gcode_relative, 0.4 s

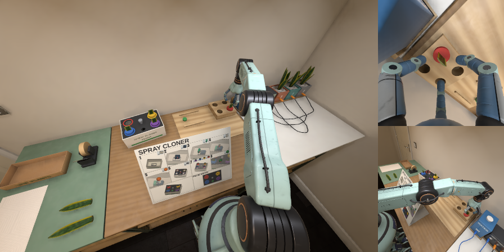R 633 -333 126, 2 -1 -100, -33 94 -1, 66, tips 0 -41 146, 35 21 146, -36 20 146. Base. Head -18 50. Camera 41 186 709, 61 -20 -77, -31 -95 0

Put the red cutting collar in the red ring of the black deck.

G91 G1 X-0.4 Y-0.2 Z-23.2 A0.1 B0.2 C0.0 S56.3
M100 (thumb) 0.0 3.4 -0.5
M100 (index) -4.3 -2.4 -0.2
M100 (middle) 4.7 -2.4 -0.3
